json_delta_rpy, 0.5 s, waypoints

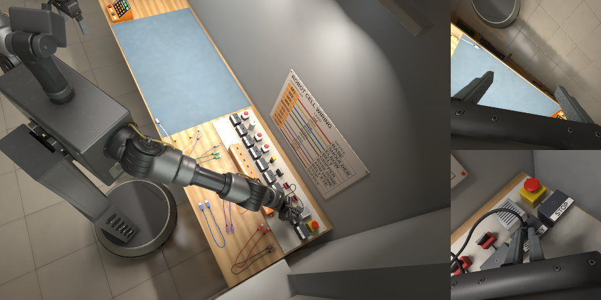R 430 -801 76, 32 -60 -73, -89 -47 0, 10. L 367 437 512, 0 0 -100, 0 100 0, 110. Base. Camera -103 -584 1360, 42 18 -89, 59 -80 11

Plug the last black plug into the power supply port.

{"right": {"position": {"x": 0.1, "y": 0.1, "z": -15.3}, "rotation": {"roll": 0.5, "pitch": 0.3, "yaw": 0.1}, "grip": 0.00}, "left": {"position": {"x": 0.7, "y": -1.4, "z": 0.4}, "rotation": {"roll": 0.1, "pitch": 0.0, "yaw": 0.0}}, "base": {"forward": 0.1, "left": 0.0, "turn_left": 0.0}}
